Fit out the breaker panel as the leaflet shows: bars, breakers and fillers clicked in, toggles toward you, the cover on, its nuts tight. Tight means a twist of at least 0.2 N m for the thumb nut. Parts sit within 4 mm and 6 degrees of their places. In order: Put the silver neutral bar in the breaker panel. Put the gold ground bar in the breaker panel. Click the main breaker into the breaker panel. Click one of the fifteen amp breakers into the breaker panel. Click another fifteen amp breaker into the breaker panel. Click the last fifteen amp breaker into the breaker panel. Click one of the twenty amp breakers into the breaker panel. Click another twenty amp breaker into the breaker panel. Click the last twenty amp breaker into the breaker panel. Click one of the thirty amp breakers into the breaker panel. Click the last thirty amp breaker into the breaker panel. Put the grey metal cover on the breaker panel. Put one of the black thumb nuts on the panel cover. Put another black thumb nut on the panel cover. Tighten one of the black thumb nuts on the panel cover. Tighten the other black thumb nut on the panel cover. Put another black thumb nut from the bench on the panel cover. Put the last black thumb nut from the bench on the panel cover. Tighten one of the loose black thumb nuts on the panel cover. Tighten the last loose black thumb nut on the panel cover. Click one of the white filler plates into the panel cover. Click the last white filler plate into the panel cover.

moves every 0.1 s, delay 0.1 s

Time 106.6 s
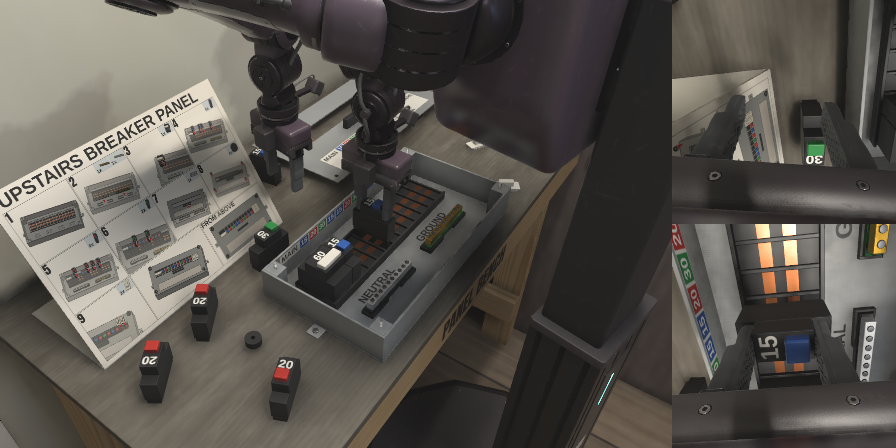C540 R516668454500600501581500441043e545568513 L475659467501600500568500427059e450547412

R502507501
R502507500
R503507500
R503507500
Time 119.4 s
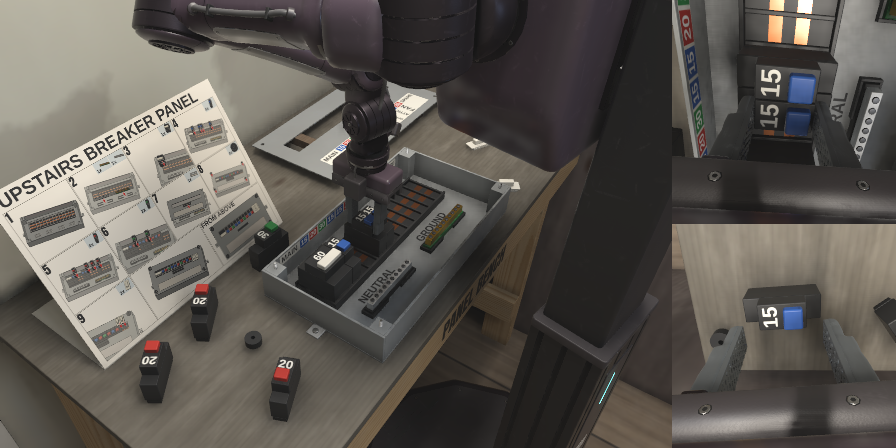C540 R614664556500600500414500551060e660557511 L511670448500600500581500441043e454563422

L502502500
L502502500
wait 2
L502500500
L502498500
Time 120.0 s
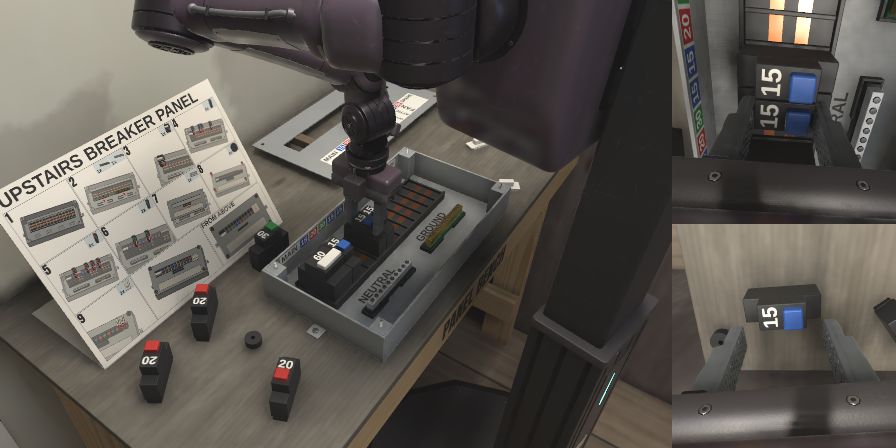C540 R614664556500600499414500551060e660557512 L511670448500600500581500441043e454563421

L502497500
hold
hold
L502498500500500500514
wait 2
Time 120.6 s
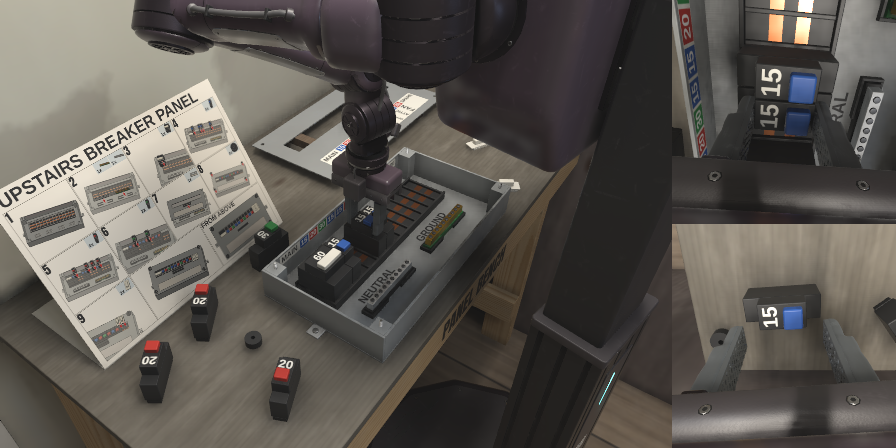C540 R614664556500600500414500551060e660557511 L511670448500600500581500441043e454563421

hold
hold
hold
hold
